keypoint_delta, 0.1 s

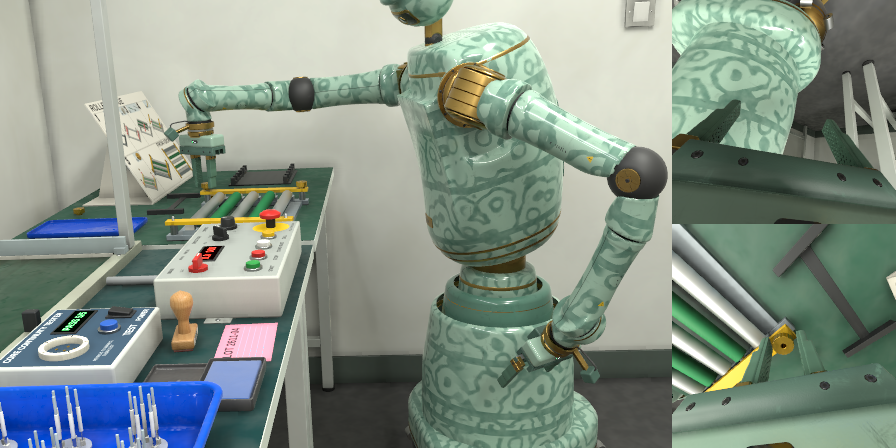R -342 343 1772, 0 100 0, -84 0 54, 33. L 358 680 1340, -30 77 56, -88 1 -48, 110. Base. Camera 1165, -1 25 97, 100 4 0

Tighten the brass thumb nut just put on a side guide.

R500501500508499525491499475 L500500500 B500500500
